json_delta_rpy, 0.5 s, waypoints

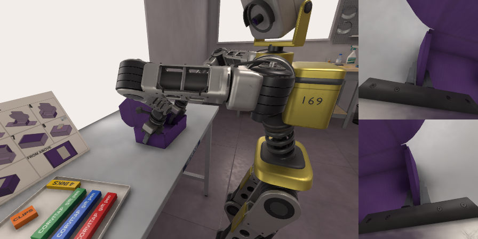R 503 -171 23, 48 0 -88, 0 -100 0, 9. L 509 64 25, 50 1 -87, 1 -100 0, 9. Base. Camera 49 643 438, 41 -82 -40, -90 -43 -3

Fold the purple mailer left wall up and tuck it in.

{"right": {"position": {"x": -17.5, "y": -2.1, "z": 62.1}, "rotation": {"roll": 0.0, "pitch": 9.4, "yaw": 0.5}, "grip": 0.27}, "left": {"position": {"x": -20.8, "y": 1.0, "z": 57.3}, "rotation": {"roll": 0.1, "pitch": 9.7, "yaw": -0.4}, "grip": 0.28}, "base": {"forward": 0.1, "left": -0.3, "turn_left": -0.1}}
